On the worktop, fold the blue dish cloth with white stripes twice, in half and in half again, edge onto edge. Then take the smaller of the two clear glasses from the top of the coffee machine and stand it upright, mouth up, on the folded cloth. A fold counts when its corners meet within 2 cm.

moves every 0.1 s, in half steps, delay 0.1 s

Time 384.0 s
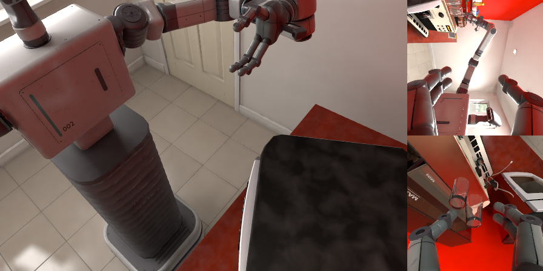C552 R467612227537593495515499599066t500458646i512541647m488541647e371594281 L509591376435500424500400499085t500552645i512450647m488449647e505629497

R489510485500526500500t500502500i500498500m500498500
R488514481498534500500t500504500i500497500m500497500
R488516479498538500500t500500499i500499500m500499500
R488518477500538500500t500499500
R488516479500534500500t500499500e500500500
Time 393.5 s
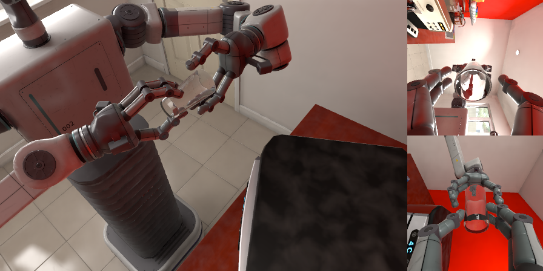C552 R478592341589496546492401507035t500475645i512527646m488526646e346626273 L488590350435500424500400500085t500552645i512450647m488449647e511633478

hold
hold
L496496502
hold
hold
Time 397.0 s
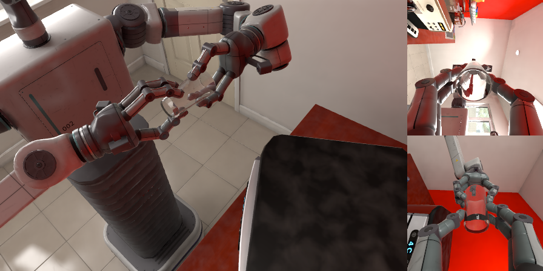C552 R478592341589496546493400507035t500475645i512527646m488526646e346626273 L488590350435500424500400500041t500528645i512470646m488471647e511633478

hold
hold
Rt500516495i500488497m500487496
Rt500505498i500496499m500495499
Rt500499500i500501500m500501500
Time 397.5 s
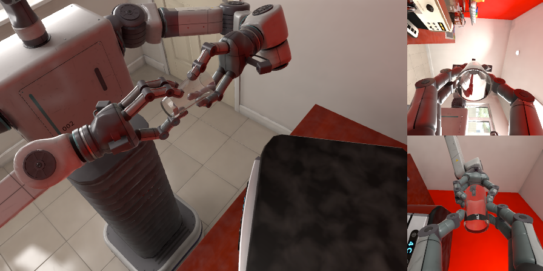C552 R478591341589496546492400507035t500475645i512527646m488526646e346626273 L488590350435500424500400500041t500528645i512470646m488471647e511633478

Rt500499500i500501500m500501500
Rt500499500i500502500m500502500
Rt500498500i500502500m500502500
Rt500494500i500505500m500505500
Rt500488500i500510500m500511500
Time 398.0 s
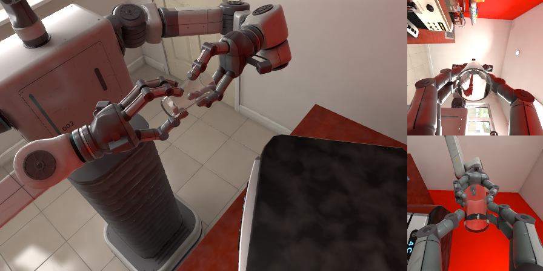C552 R478592341589496546492401507041t500471645i512531647m488529647e346626273 L488590350435500424500400500041t500528645i512470646m488471647e511633478

Rt500484500i500515500m500515500
Rt500487500m500513500
Ri500506500
Ri500502500
Rm500501500
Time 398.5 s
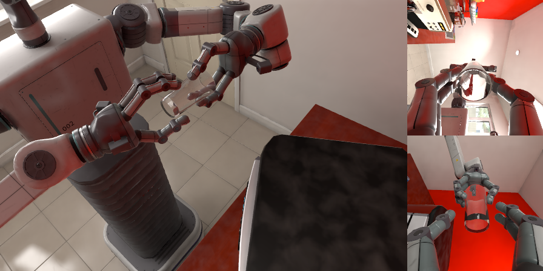C552 R478592341589496546492401507073t500454645i512545647m488545647e346626273 L488590350435500424500400500041t500528645i512470646m488471647e511633478

hold
R494498499 L501496506
R475498488 L519498530
R451498474 L539498557502500498500
R434498464 L555502575504500496500
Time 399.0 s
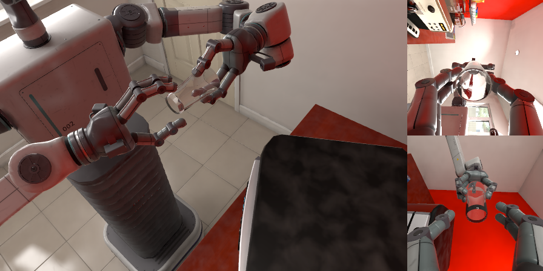C552 R476592339589496546492401507074t500454645i512545647m488545647e343625273 L491591354436500424500400500041t500528645i512470646m488471647e511633480

R428498456 L564502583507502493500
R436496462 L559506571509502493500
R455496472 L545506554509500491500
R468498483e455472516 L536510539509500491500e499494508
R470498483 L536510537511500491500
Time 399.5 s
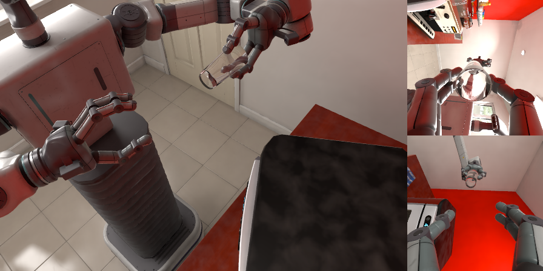C552 R461591330589496546492401507074t500454645i512545647m488545647e318612278 L505593372436510424493400493041t500528645i512470646m488471647e507630492

R469498487 L533510535511500491500e497478512
R465498487 L545512548513500489500e495472516
R460496484 L567518570518502482500
R466494485 L584524585524500480500
L592526588528500477500
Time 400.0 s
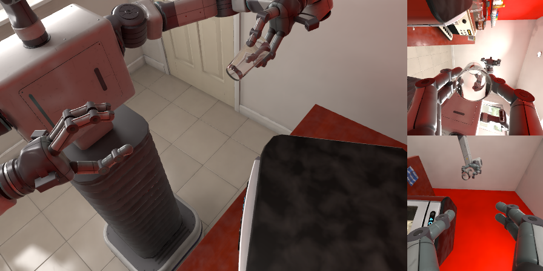C552 R452591325589496546492401507074t500454645i512545647m488545647e309614282 L520598385438527427482404480040t500528645i512470646m488471647e506625496

L590530582528500477500
L587536578528500475500
L583546573530500475500
L578554567532500473500
L575566553534502473500
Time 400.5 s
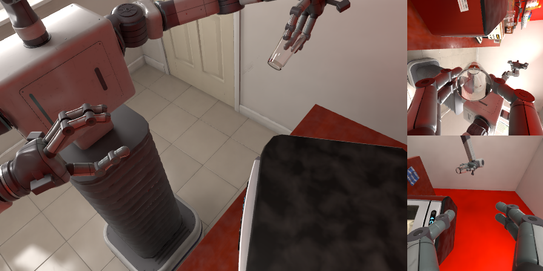C552 R452591325589496546493401507074t500454645i512545647m488545647e307615283 L544609406447557437463418457040t500528645i512470646m488471647e507621493

L572578542533502471500
L568586524533500471500
L567594512533500471500
R496498500 L562602498532500473500
L553614489530500473500e508502479
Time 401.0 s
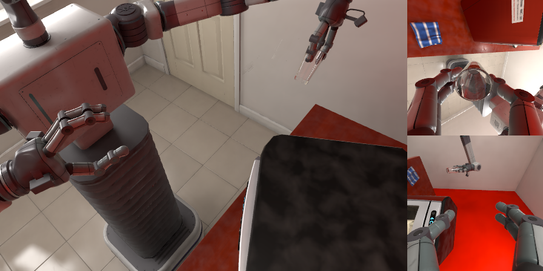C552 R452591325589496546492401507074t500454645i512545647m488545647e307615283 L564632415464583458446445437040t500528645i512470646m488471647e510619486

L547620484530500473500
L547616482528500473500
L546614478526500476500
L546622476528500475500
L542624474528500475500
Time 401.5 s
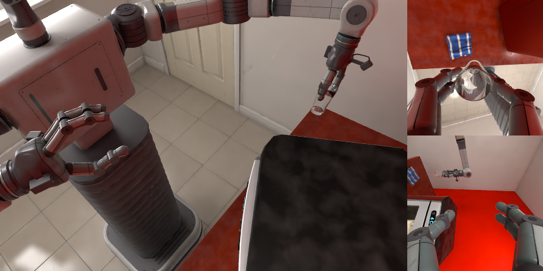C552 R452591325589496546492401507074t500454645i512545647m488545647e307615283 L578664411483597481437475426040t500528645i512470646m488471647e512622479

L538626472528500473500
L528626475522500478500
L516626480513500487500
L507612487
L501586494
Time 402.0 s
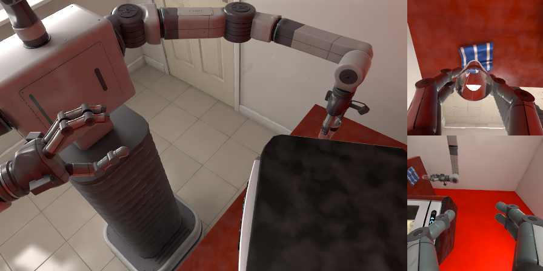C552 R452591324589496546492401507074t500454645i512545647m488545647e307615283 L586698406499600500435499424040t500528645i512470646m488471647e514630467

L498550498
L496520500
L496500500500500498500
L496496500
hold
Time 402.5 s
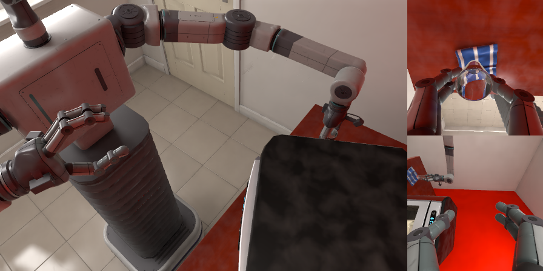C552 R452591325589496546492401507074t500454645i512545647m488545647e307615283 L587708406500600500435500424040t500528645i512470646m488472647e514635464

L498506500
L500524500500500498500
L502534502
L503528506
L500520504
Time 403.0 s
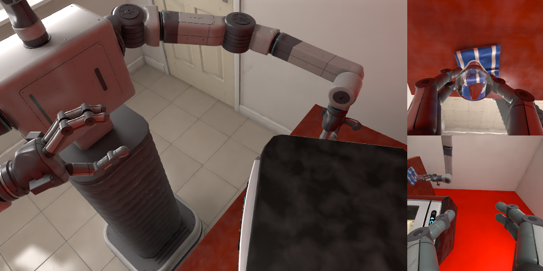C552 R452591325589496546492401507074t500454645i512545647m488545647e307615283 L587714406500600500435500424040t500528645i512470646m488472647e513637463

L498514500
L498512498
L498512500
L498510502
hold
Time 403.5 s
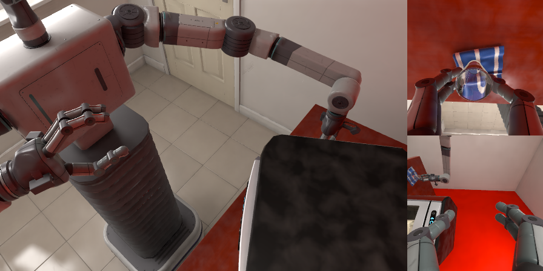C552 R452591325589496546492401507074t500454645i512545647m488545647e307615283 L588718406501600500435500424040t500528645i512470646m488472647e513639461

hold
hold
hold
hold
hold
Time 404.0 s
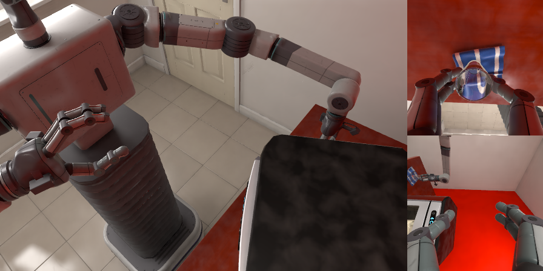C552 R452591325589496546492401507074t500454645i512545647m488545647e307615283 L588719406501600500435500424040t500528645i512470646m488472647e513639460

L496494498
hold
hold
L498496502
Lt500484495i500512497m500514496
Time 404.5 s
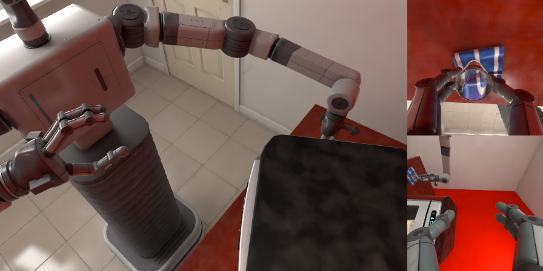C552 R452591325589496546492401507074t500454645i512545647m488545647e307615283 L588719406501600500435500424040t500528645i512470646m488472647e513639460

Lt500495499i500504499m500505499
Lt500501500i500499500m500499500
Lt500501500i500499500m500499500
Lt500501500i500498500m500498500
Lt500502500i500498500m500498500
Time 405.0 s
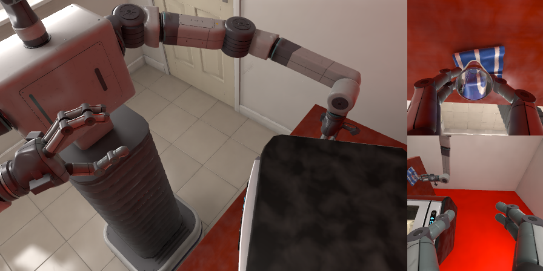C552 R452591325589496546492401507074t500454645i512545647m488545647e307615283 L588719406501600500435500424044t500531645i512468646m488470647e513639460

Lt500506500i500494500m500494500
Lt500507500m500494500
Lt500505500i500497500
hold
hold
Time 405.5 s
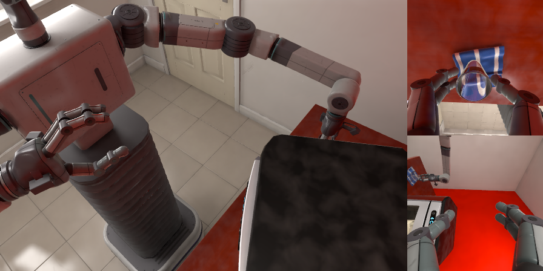C552 R452591325589496546492401507074t500454645i512545647m488545647e307615283 L588719406501600500435500424057t500537645i512463646m488464647e513639460

hold
hold
Lt500501500i500499500m500499500
Lt500507500i500493500m500493500
Lt500512500i500488500m500488500
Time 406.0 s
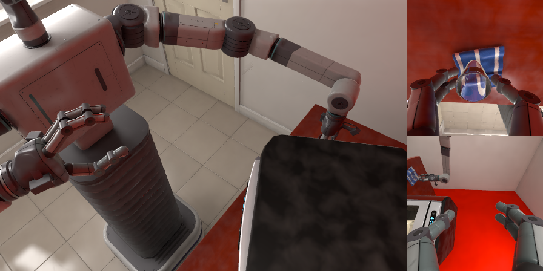C552 R452591325589496546492401507074t500454645i512545647m488545647e307615283 L588719406501600500435500424058t500538645i512463646m488463647e513639460

Lt500516500i500484500m500484500
Lt500513500i500487500m500487500
hold
hold
hold
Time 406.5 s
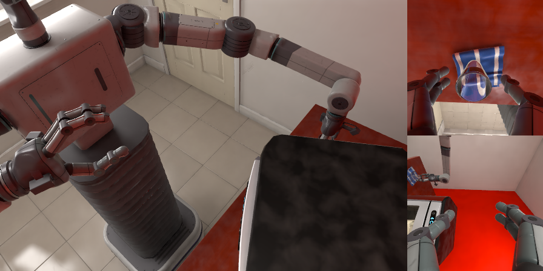C552 R452591325589496546492401507074t500454645i512545647m488545647e307615283 L588719406501600500435500424094t500556645i512445647m488445647e513639460

hold
hold
hold
hold
hold
